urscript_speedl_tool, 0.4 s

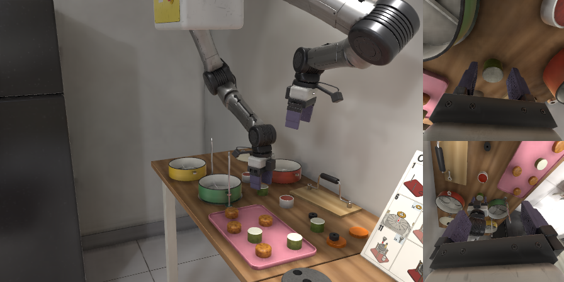R 252 258 1115, -12 99 7, -52 0 -86, 94. L 169 521 1285, 0 100 0, 67 0 74, 56. Base. Camera 562, 0 27 96, 100 1 0

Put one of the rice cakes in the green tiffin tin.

speedl(in_tool([0.000, 0.000, 0.000, 0.00, 0.00, 0.00]), a=5) # right
rq_move(0) # right
speedl(in_tool([0.003, 0.000, 0.028, 0.00, 0.00, 0.00]), a=5) # left
rq_move(104) # left
set_base([0.000, 0.000, 0.000])
